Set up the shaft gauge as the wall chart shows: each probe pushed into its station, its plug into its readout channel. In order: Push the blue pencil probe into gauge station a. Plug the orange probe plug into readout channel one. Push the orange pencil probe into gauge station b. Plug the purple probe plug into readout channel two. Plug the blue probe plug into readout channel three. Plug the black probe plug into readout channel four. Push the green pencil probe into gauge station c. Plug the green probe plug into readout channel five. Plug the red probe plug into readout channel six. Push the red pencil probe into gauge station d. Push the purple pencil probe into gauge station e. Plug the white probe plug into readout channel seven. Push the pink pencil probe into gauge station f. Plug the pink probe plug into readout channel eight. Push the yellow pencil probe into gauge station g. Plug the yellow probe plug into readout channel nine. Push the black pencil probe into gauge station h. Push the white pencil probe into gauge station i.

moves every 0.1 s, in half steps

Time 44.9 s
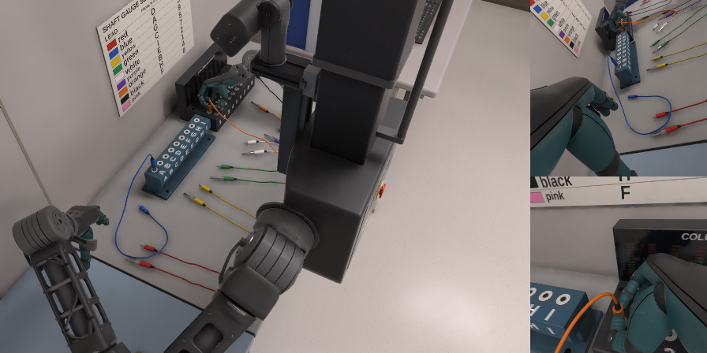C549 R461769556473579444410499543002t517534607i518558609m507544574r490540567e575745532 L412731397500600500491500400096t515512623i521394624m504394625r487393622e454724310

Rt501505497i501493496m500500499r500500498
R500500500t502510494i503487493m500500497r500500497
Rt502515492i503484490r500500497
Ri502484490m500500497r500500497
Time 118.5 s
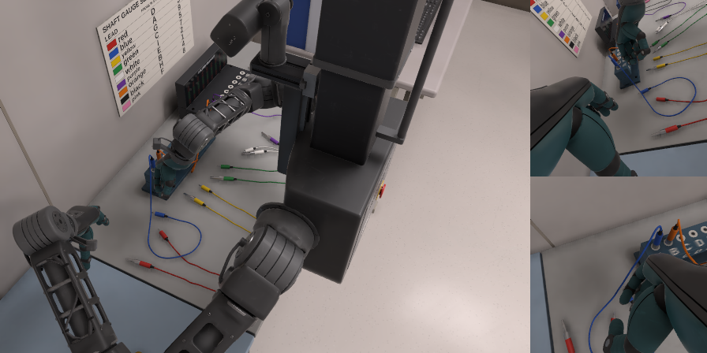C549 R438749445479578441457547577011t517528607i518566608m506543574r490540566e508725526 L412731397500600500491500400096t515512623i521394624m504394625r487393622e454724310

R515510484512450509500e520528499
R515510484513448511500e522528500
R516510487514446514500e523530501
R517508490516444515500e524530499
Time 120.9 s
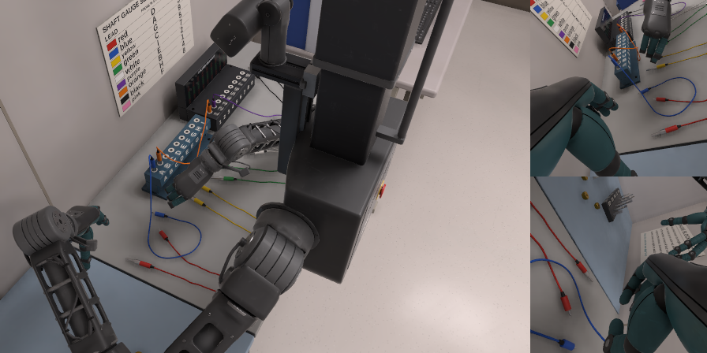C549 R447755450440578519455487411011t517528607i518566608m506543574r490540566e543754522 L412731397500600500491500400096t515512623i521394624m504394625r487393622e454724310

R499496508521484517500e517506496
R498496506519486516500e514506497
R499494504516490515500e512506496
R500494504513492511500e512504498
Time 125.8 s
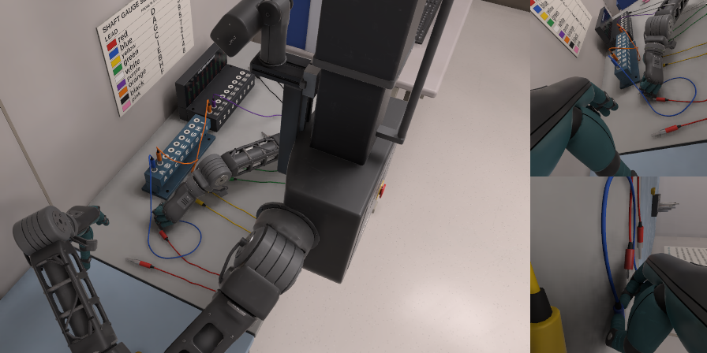C549 R430788458424561522473500404001t518534606i518558608m507543568r490540561e547757518 L412731397500600500491500400096t515512623i521394624m504394625r487393622e454724310

hold
Rm500500497r500501497
hold
hold
Rm500501498r500501499
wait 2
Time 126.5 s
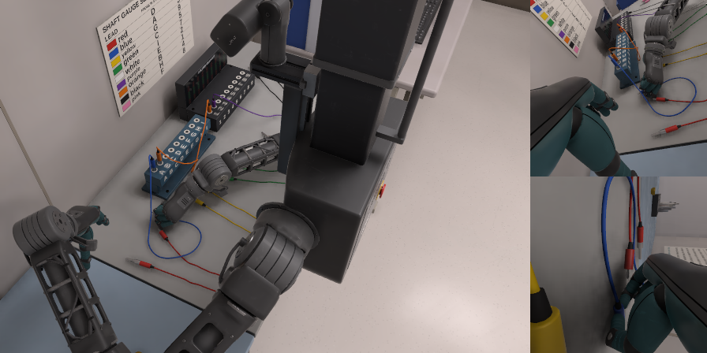C549 R430788458424561522473500404002t518534606i518558608m507544563r490542556e547757518 L412731397500600500491500400096t515512623i521394624m504394625r487393622e454724310

R500486500
R497470501
R495450502
R497434501
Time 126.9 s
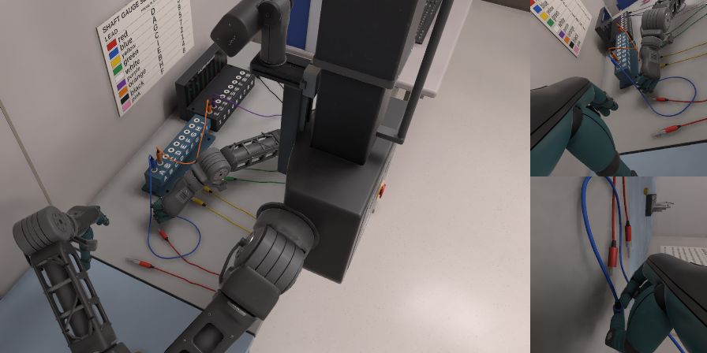C549 R429780458424561522473500404002t518534606i518558608m507544563r490542556e546756520 L412731397500600500491500400096t515512623i521394624m504394625r487393622e454724310

R505420498495504496500t499505497m500501500r500501499
R518416492490508494500
R534418485481514493500
R548426482477520489500
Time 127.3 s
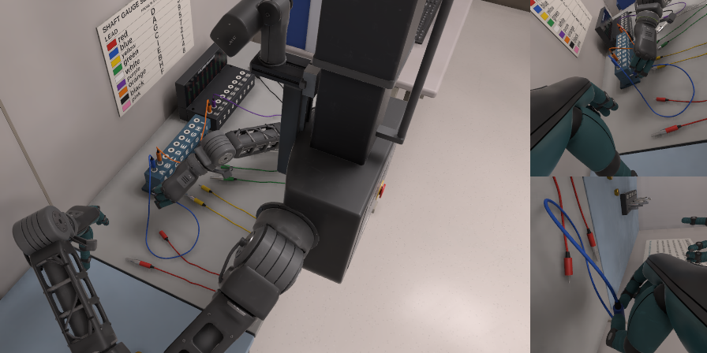C549 R435762456429567520465491407002t517534606i518558608m507545563r490543555e544755520 L412731397500600500491500400096t515512623i521394624m504394625r487393622e454724310

R555434496475522488500i501493496e524518482
R556442520475524488500t501507496i502492495
R554458547473524487500t501509496i502490494
R547474566473522487500t501510495i502489493
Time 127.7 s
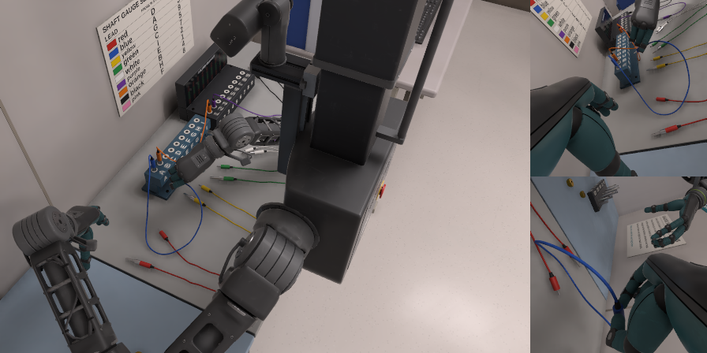C549 R446752460438576518450479416002t518534606i519558608m507545563r490543555e552757520 L412731397500600500491500400096t515512623i521394624m504394625r487393622e454724310

R541486576475522488500t501512494i503487492
R537490581475522488500t501514492i503486491
R536492583473522487500e574472530
R535494585473522487500t501512494i503487493m500500499e575470523
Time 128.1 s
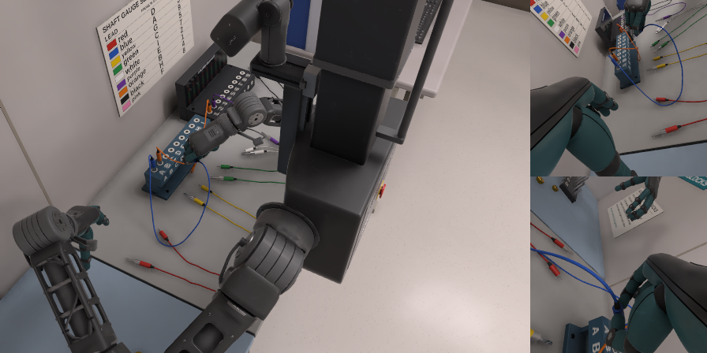C549 R456749480449586510433468433002t518534606i519557608m507545563r490543555e568752527 L412731397500600500491500400096t515512623i521394624m504394625r487393622e454724310

R536494583475522488500t500510496i502489495
R536494583475522488500t500509496i502490495
R536494583475522488500t500507496i502492495
R537494586475522488500t501508496i502491495e565468504
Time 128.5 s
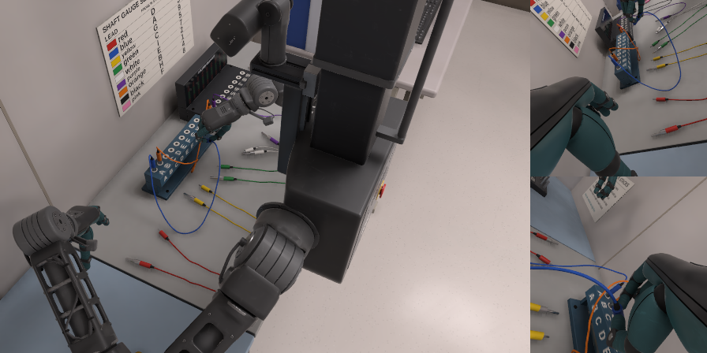C549 R465748498458591500420463452002t517534606i519557608m507545562r490543555e584743532 L412731397500600500491500400096t515512623i521394624m504394625r487393622e455724310

R537494586473522487500t501507496i502492495e559478493
R536496583473522487500t501508496i501491495e550484488
R535496585475524488500t501510495i500490493e541490484
R535494585475524486500t502511494i501488492m500500501e531498482
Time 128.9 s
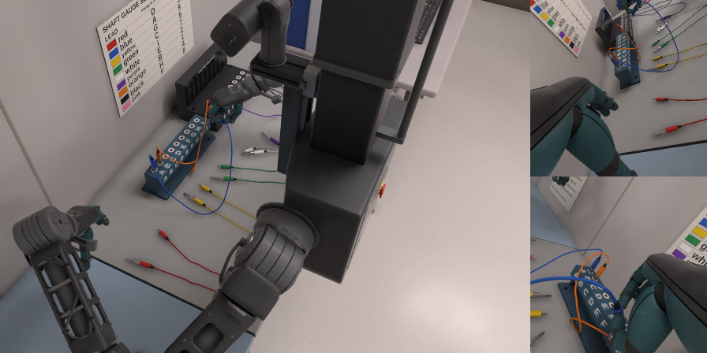C549 R473746516465593487411463475002t517534607i518557608m507545562r490543555e595739529 L412731397500600500491500400096t515512623i521394624m504394625r487393622e454724310

R538494584475522486500t501510495i502490493e524500484
R538494584475522488500t501512494i502488493
R535496585475522488500t501510495i502489494
R535496585473522487500t501509496i501491495m500500499
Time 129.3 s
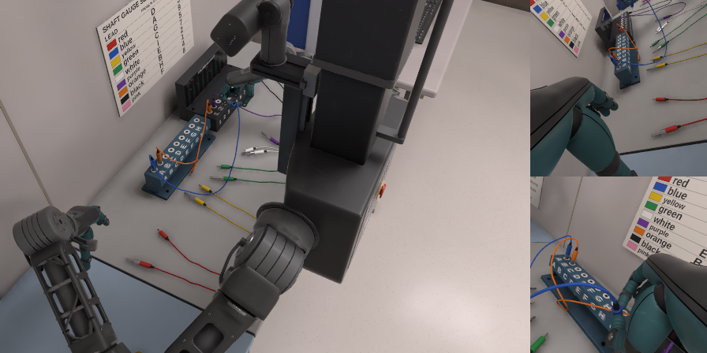C549 R481745532470592476406468494002t517534606i519557608m507545563r490543555e599739526 L412731397500600500491500400096t515512623i521394624m504394625r487393622e455724310

R528496586473522487500t501507496i501492495
R520498590475522486500
R506498593475522486500
R492502591475522488500
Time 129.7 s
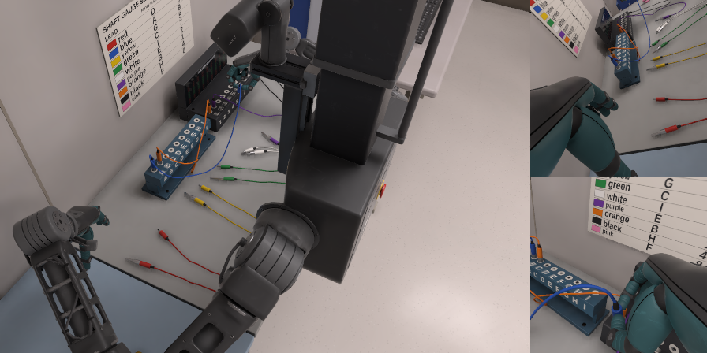C549 R485744554474588460404479519002t517534607i518557608m507545562r490543555e597737530 L412731397500600500491500400096t515512623i521394624m504394625r487393622e454724310

R474514582475522488500
R459530570475522486500t501508496m500500501
R448546550475522488500t501510495i502490494e457476539
R442558533477522489500t501512494i502489492e453490526
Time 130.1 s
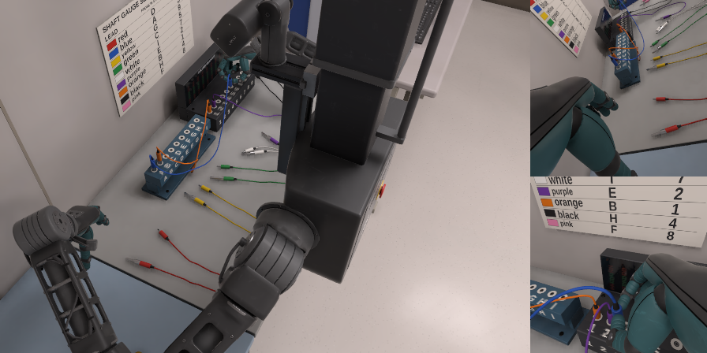C549 R476751567474581447407494537002t517534607i518557608m507545563r490543555e588731539 L412731397500600500491500400096t515512623i521394624m504394625r487393622e454724310

R448564518484516491500t502513493i503487491e452508513
R456562508491510496500t502515492i503486490
R469554503t502516491i503485489
R482540502500502500500
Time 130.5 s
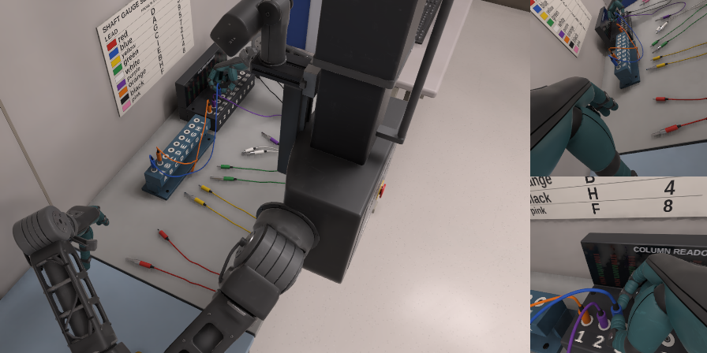C549 R467764569473578443410500543002t517534607i519557608m507545563r490543555e579734540 L412731397500600500491500400096t515512623i521394624m504394625r487393622e454724310

R491522501t502514492i502486490
Rt501510495i501490494m500500499
Rt501507496i500492495
hold
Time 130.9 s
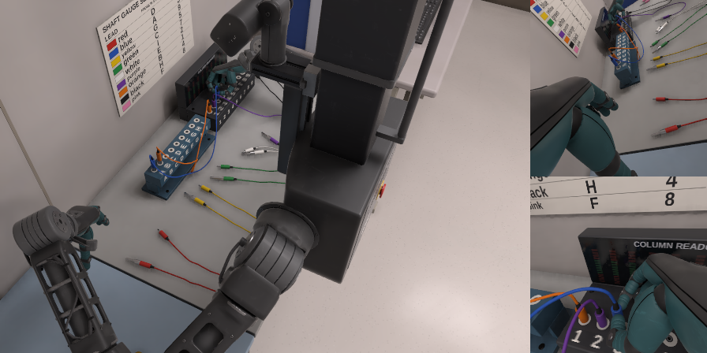C549 R467765569473578443410500543002t517534607i518557608m507545562r490543555e578735539 L412731397500600500491500400096t515512623i521394624m504394625r487393622e454724310

hold
hold
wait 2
R500502504497500503500
R499504508493500506500
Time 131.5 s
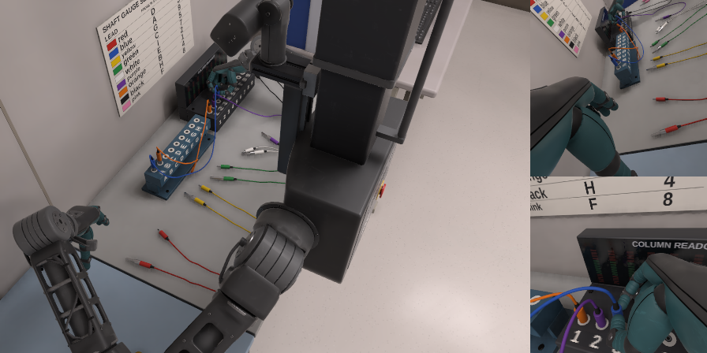C549 R467766570472577442410499543002t517534607i518557608m507545562r490543555e578736539 L412731397500600500491500400096t515512623i521394624m504394625r487393622e454724310

hold
R499504502
R500504500
R500506500
